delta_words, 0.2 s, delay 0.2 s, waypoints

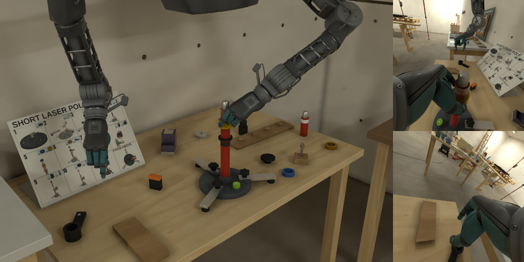R -273 592 1032, 0 100 0, 9 0 -100, 29, tips 15 16 124, 15 77 126, 6 43 74, -10 40 66. L 83 562 1266, -47 78 41, 63 -2 77, 24, tips 15 -19 124, 15 -72 125, 6 -45 63, -10 -43 55. Base. Camera 805, -1 42 91, 100 2 0

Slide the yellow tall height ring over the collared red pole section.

R away 1 close 1t500500500i500500500m500500500r500500499 L down 11 tipaway 0 close 15t502486498i502513497m500500500r500501501 B500500500
